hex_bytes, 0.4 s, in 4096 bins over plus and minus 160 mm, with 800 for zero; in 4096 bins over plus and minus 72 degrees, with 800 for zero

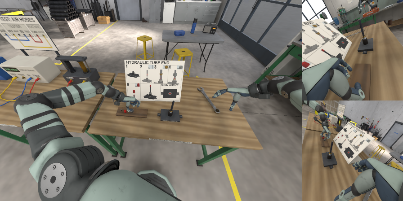R 378 412 339, -36 91 -21, -50 0 87, 81, tips 13 -10 103, 18 89 104, 3 89 105, -11 90 102. L -110 555 399, 25 91 -34, -81 0 -59, 24, tips 13 -14 91, 13 -64 92, 5 -37 62, -8 -34 55. Base. Head 25 49. Camera 613, 0 76 65, 100 0 0

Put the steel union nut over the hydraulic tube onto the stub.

8018048018008008000008008008008008008008008008008008008006C993F8317F77FC80EB54800800800800800800800800800800800800800800800800800
